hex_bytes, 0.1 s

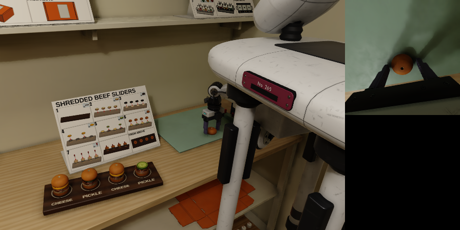R 219 647 1173, 0 100 0, 84 0 54, 73. Base. Camera 673, 1 43 90, 100 -2 0

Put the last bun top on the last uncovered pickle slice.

7FF7FF8068008008008A4800800800
